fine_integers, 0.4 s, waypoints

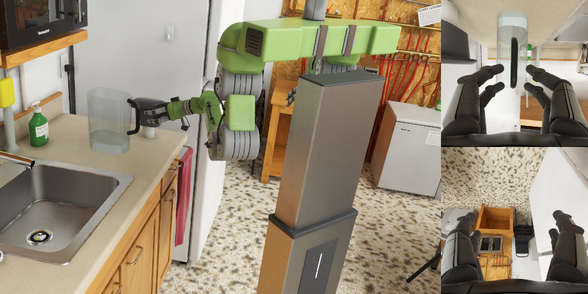R 436 -468 1119, 46 -32 -83, 57 82 0, 126, tips 18 -74 147, 18 74 147, -18 74 147, -18 -74 147. L 614 190 1082, 72 58 -37, -63 78 0, 36, tips 18 26 147, 18 -26 146, -18 -26 147, -18 26 147. Camera -849 930 1709, 73 -55 -41, -56 -82 10
43587,-46832,111924,7729,24472,-2307,12610,1842,-7385,14667,1842,7367,14672,-1842,7367,14672,-1842,-7368,14672,61416,18961,108182,-6592,18668,4413,3608,1831,2644,14677,1842,-2564,14615,-1842,-2598,14682,-1842,2614,14663

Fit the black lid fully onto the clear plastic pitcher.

43652,-46836,111911,7723,24472,-2310,12610,1842,-7381,14669,1842,7362,14674,-1842,7362,14675,-1842,-7362,14674,60791,18372,108738,-6618,18667,4447,3686,1831,2645,14682,1842,-2550,14576,-1842,-2642,14656,-1842,2634,14668
